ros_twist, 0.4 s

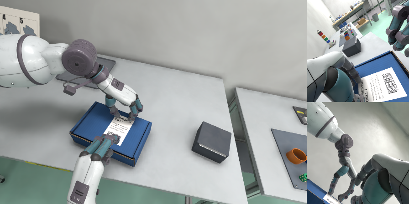R 613 -41 140, 89 12 -43, 42 14 90, 28, tips 21 34 153, 30 82 154, 5 82 154. L 760 9 97, 3 -5 -100, -36 93 -6, 31, tips 21 -32 153, 29 -83 154, 6 -83 154. Base. Camera 454 -208 599, 63 23 -74, 46 -88 13

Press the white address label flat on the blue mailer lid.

right_twist: {linear: {x: -0.007, y: -0.121, z: 0.045}, angular: {x: 0.04, y: 0.03, z: 0.21}}
right_gripper: {position: 0.040}
right_thumb: {thumb_x: 0.000, thumb_y: -0.013, thumb_z: 0.000}
right_index: {index_x: 0.000, index_y: 0.014, index_z: 0.000}
right_middle: {middle_x: 0.000, middle_y: 0.016, middle_z: 0.000}
left_twist: {linear: {x: -0.003, y: -0.002, z: 0.017}, angular: {x: -0.01, y: -0.01, z: 0.03}}
left_gripper: {position: 0.029}
left_thumb: {thumb_x: 0.000, thumb_y: 0.000, thumb_z: 0.000}
left_index: {index_x: 0.000, index_y: 0.000, index_z: 0.000}
left_middle: {middle_x: 0.000, middle_y: 0.000, middle_z: 0.000}
cmd_vel: {linear: {x: 0.000, y: 0.000}, angular: {z: 0.000}}
